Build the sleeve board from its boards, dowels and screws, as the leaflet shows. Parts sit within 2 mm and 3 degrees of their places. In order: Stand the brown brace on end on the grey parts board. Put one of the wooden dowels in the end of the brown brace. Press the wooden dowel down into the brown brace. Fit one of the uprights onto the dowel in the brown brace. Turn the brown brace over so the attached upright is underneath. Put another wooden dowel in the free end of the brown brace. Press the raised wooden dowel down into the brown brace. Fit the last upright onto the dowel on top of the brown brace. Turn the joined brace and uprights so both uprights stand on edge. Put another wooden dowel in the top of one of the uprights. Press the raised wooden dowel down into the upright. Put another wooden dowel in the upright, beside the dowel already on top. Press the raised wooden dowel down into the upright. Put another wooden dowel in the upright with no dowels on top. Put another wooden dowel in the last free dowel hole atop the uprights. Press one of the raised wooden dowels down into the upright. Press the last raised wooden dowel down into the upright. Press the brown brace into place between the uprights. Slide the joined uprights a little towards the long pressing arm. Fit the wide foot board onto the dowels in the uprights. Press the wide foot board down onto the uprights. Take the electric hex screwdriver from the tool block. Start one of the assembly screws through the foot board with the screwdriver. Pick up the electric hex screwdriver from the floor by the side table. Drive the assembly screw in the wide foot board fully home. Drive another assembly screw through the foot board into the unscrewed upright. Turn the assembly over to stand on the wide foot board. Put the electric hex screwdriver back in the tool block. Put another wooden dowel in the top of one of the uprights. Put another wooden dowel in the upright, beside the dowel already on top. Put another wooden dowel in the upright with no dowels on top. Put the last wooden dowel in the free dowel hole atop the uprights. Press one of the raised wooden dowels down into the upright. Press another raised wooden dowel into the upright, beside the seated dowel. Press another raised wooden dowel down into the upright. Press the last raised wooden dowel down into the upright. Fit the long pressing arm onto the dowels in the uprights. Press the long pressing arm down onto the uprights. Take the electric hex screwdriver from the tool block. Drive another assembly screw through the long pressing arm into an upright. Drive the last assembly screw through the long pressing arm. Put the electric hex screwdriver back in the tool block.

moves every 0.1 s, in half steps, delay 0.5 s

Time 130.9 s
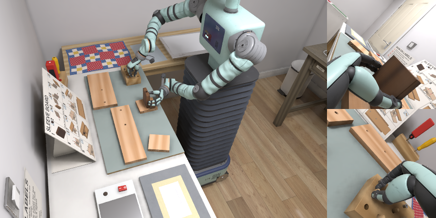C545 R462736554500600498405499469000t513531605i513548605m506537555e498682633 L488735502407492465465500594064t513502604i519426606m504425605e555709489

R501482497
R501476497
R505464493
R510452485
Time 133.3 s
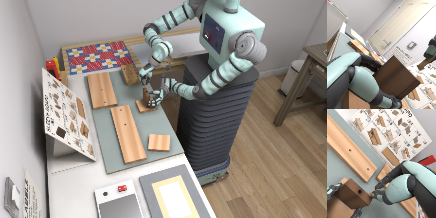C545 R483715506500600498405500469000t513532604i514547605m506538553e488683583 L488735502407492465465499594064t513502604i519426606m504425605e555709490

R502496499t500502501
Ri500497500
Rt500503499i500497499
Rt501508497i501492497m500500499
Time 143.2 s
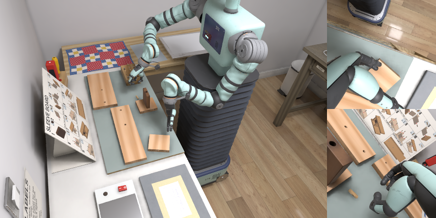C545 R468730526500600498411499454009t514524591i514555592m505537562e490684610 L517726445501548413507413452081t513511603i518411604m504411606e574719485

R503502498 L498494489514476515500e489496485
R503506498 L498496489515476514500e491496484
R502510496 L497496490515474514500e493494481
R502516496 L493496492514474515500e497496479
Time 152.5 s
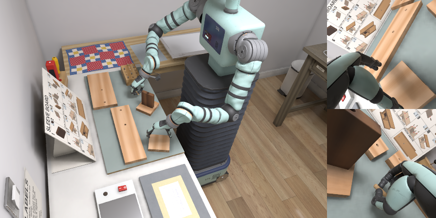C545 R470745522500600498411499454000t515530590i516546592m505538554e494692606 L503733439502600501600498499081t513511603i518411604m504411606e587718463

R500468504488502495500
R501462502484502493500
R501464502482502492500
R501468502479504492500e499488526
R504476502478504490500
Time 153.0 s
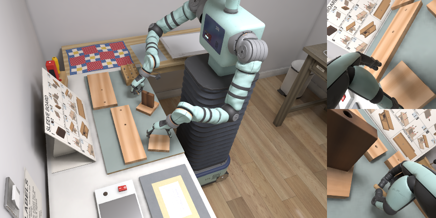C545 R470742521502600494411499455000t515530590i516546592m505538554e494691608 L503733439502600501600498499081t513511603i518411604m504411606e587718463

R504482502477502488500
R504484502475502489500
R503482501476504491500
R505484501478504490500
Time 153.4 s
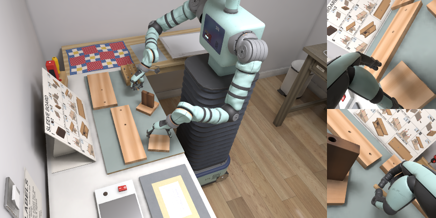C545 R470735521508598480410498457000t515531590i516546592m505538554e493689613 L502733439502600501600498499081t513511603i518411604m504411606e587718463

R504482500478504490500
R504484500476504491500
R504484500476504491500
R504484500476504491500
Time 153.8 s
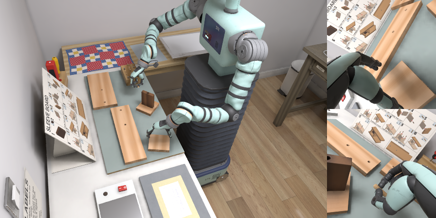C545 R471731521515592463409498460000t515531590i516546592m505538554e496689619 L503733439502600501600498499081t513511603i518411604m504411606e587718463

R505486501476504491500
R505486501475502489500
R504486500477502488500
R504486500478504490500
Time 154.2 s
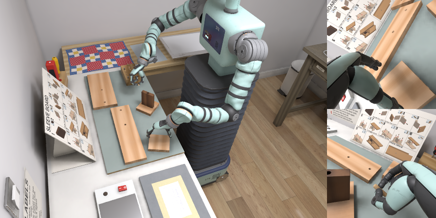C545 R472729520520583449407499462000t515531590i516546592m505538554e499691624 L502733439502600501600498499081t513511603i518411604m504411606e587718463

R504486500476504491500
R506486499476504491500
R506486499476504491500
R506484499476504491500
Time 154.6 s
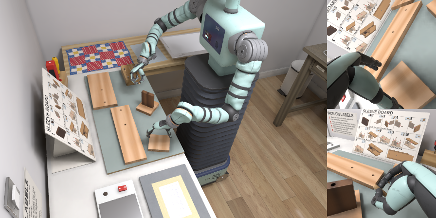C545 R473725519526569432406500465000t515531590i516545592m505538554e503693627 L503733439502600501600498499081t513511603i518411604m504411606e587718463

R509486495478504490500t500503499
R514492487478504490500
R517496481476504491500
R519498477476504491500
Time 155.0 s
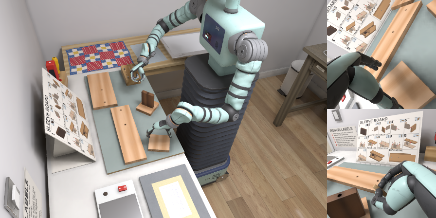C545 R474723518528556422406501467000t515531590i516545592m505538554e507696630 L502733439502600501600498499081t513511603i518411604m504411606e587718463

R520498474476504491500
R522496473475502489500
R523498475477502488500
R522498473478504490500
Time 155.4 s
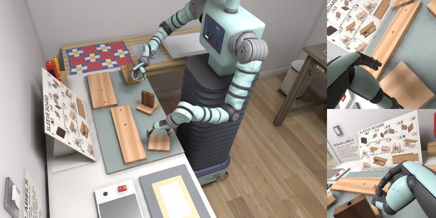C545 R476720515529539413405503470000t515530590i516545592m505538554e513702628 L502733439502600501600498499081t513511603i518411604m504411606e587718463

R522500473476504491500
R522502473479504492500
R520502474483504494500
R516506476488502495500
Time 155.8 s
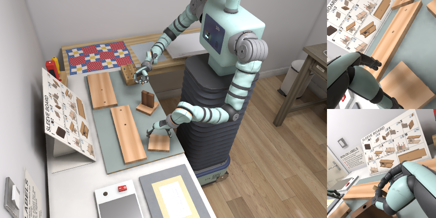C545 R481720509530520407404506471000t515530591i516545591m505538554e519708623 L503733439502600501600498499081t513511603i518411604m504411606e587718463

R511508480
R508506486
R506504494
hold
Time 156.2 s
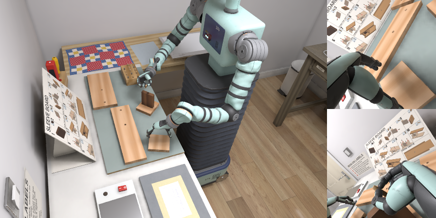C545 R486720501527501404404508473000t515530591i516545591m505538554e526714616 L503733439502600501600498499081t513511603i518411604m504411606e587718463

hold
hold
hold
R500496500501500502500
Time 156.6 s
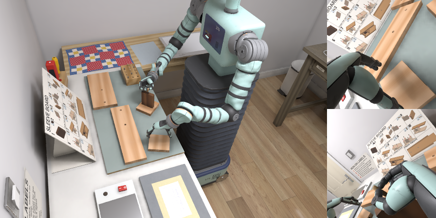C545 R487722498527498404404508473000t515530591i516545591m505538554e527716613 L502733439502600501600498499081t513511603i518411604m504411606e587718463

R500494500505500504500
R501490502508498509500
R501490502511496515500
R499490503517496520500
R499486503520496523500
R500486500521496525500
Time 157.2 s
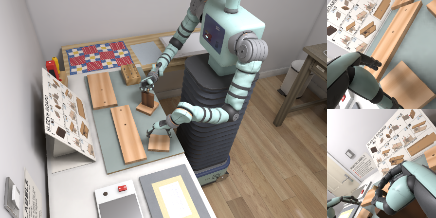C545 R487722498527500404404507473000t515530591i516545591m505538554e527716613 L503733439502600501600498499081t513511603i518411604m504411606e587718463

R500484500522496526500
R498486501522496526500
R499488503521494525500e466482506
R499490503523494524500
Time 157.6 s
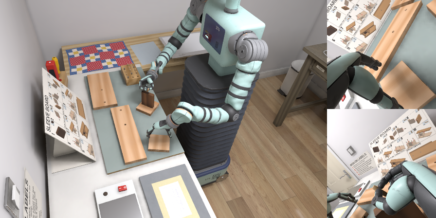C545 R487721498529513405404498471000t515531590i516545591m505538554e524714614 L503733439502600501600498499081t513511603i518411604m504411606e587718463

R498492501524496525500
R498492501522496526500
R501492502521494525500
R501494502521494525500
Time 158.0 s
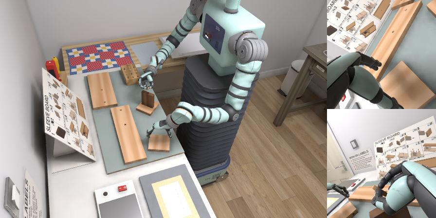C545 R486719499527535410407485466000t515531590i516545591m505538554e519711615 L503733439502600501600498499081t513511603i518411604m504411606e587718463

R501494502522494526500
R500494500522496526500
R500494500521496525500t500504498i500497498e472480491
R500494500523494524500
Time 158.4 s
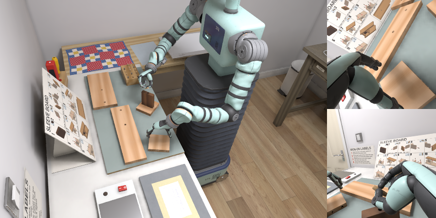C545 R484718499521555419413474459000t515531590i516544591m505538554e513708615 L502733439502600501600498499081t513511603i518411604m504411606e587718463

R498494501524494525500t500504499
R501494502522496526500
R503494501521496525500
R503494501521494525500
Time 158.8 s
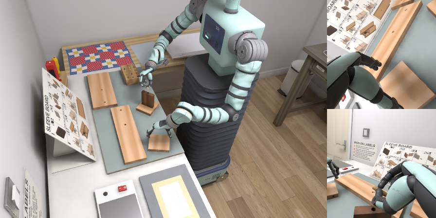C545 R483718500511571430420465451000t515531590i516544591m505538554e508705613 L502733439502600501600498499081t513511603i518411604m504411606e587718463

R503496501522494526500t500503498i500498500
R502496499522496526500
R501498502493502492500
Ri501497499
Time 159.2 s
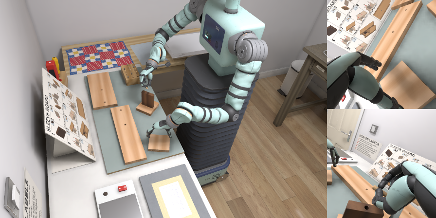C545 R482717501498583444430459442000t515532591i516544591m505538554e503701611 L502733439502600501600498499081t513511603i518411604m504411606e587718463

R502498503494500494500t501503499
hold
hold
hold
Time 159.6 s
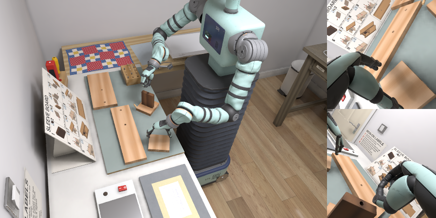C545 R482716501486588455439457434000t515534590i516543591m505538554e501700609 L503733439502600501600498499081t513511603i518411604m504411606e587718463

R501496502t500499503i499505506m500499505
Rt499486512i498521515m499501525
Rt498468515i499539514m498523546
Rt500460510i502538507m498544546
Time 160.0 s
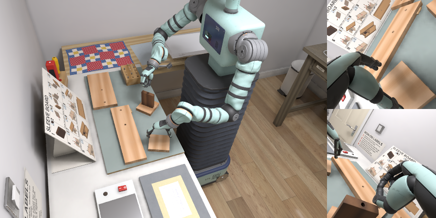C545 R482717501492586450435457437000t515533590i517542591m505538554e502700610 L503733439502600501600498499081t513511603i518411604m504411606e587718463

Rt499469502m499550528
hold
Rt499493498i501505499m500517500
Ri500504499m500507499
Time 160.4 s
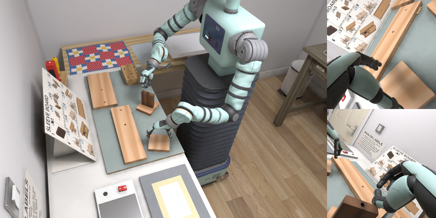C545 R482717501492586450435457437030t514514604i515570607m504544589e502700610 L503733439502600501600498499081t513511603i518411604m504411606e587718463

hold
Rt500509501i500493501m500496500
R503498501503500501500t500515501i500488501m500489500
R503498501507498500500t500515501i500489500m500488500
